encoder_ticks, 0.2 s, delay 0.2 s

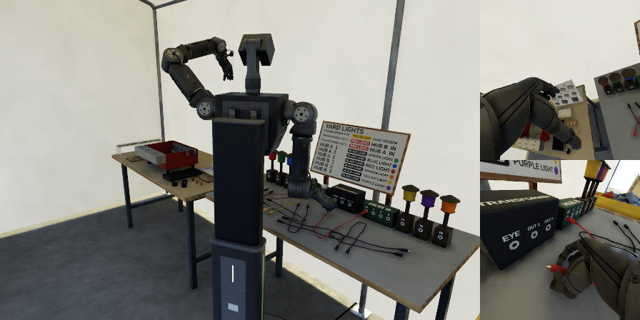R joints -8 0 -3 87 -46 -69 129, 413 -306 842, 48 -9 -87, -21 -98 -1, 3, tips 14 27 90, 18 47 92, 5 37 53, -8 35 48, -18 35 43. L joints -8 131 35 97 117 -70 29, 480 306 1501, 0 0 -100, -100 0 0, 81, tips 13 10 103, 18 -89 104, 3 -90 105, -11 -90 102, -24 -88 86. Torso joints 925. Base. Camera -1211 -461 1570, 89 37 -28, 38 -92 0
1958,2053,2009,3034,1521,1262,3518,3,14,27,90,18,47,92,5,37,53,-8,35,48,-18,35,43,1953,3537,2442,3151,3375,1248,2382,81,13,10,103,18,-89,104,3,-90,105,-11,-90,102,-24,-88,86,925,0,0,2048

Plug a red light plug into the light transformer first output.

1979,2029,2084,3073,1613,1212,3501,0,17,39,84,17,37,86,5,38,53,-9,36,47,-18,35,43,1953,3537,2442,3151,3375,1249,2381,81,13,10,103,18,-89,104,3,-90,105,-11,-90,102,-24,-88,86,925,0,0,2048
